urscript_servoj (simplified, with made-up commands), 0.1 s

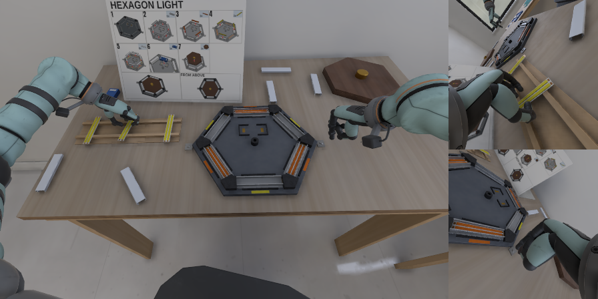R joints 63 65 -53 112 85 -70 46, 519 -167 89, 0 0 -100, 81 58 0, 0, tips 18 37 67, 15 40 104, 5 37 62. L joints 42 63 -22 62 139 -105 -52, 513 416 18, 1 -6 -100, -17 98 -6, 16, tips 14 -19 91, 14 -59 91, 5 -37 62. Torso joints 230. Base. Head 12 46. Camera 144 18 494, 57 14 -81, 21 -98 -3
right: servoj([1.1047, 1.1409, -0.9167, 1.9610, 1.4881, -1.2135, 0.7951])
right: rq_move(255)
right: set_thumb([0.018, 0.037, 0.067])
right: set_index([0.015, 0.040, 0.104])
right: set_middle([0.005, 0.037, 0.062])
left: servoj([0.7364, 1.0948, -0.3803, 1.0855, 2.4280, -1.8281, -0.9029])
left: rq_move(205)
left: set_thumb([0.014, -0.019, 0.091])
left: set_index([0.014, -0.059, 0.091])
left: set_middle([0.005, -0.037, 0.062])
set_torso([0.230])
set_base([0.000, 0.000, 0.0000])
set_head([0.2101, 0.8018])

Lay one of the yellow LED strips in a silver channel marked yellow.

right: set_thumb([0.018, 0.038, 0.068])
right: set_index([0.014, 0.040, 0.105])
right: set_middle([0.005, 0.036, 0.063])
left: servoj([0.7757, 1.0676, -0.3992, 1.0172, 2.4645, -1.9117, -0.9530])
left: rq_move(204)
left: set_thumb([0.013, -0.020, 0.091])
left: set_middle([0.006, -0.037, 0.062])
set_base([0.000, 0.000, -0.0002])
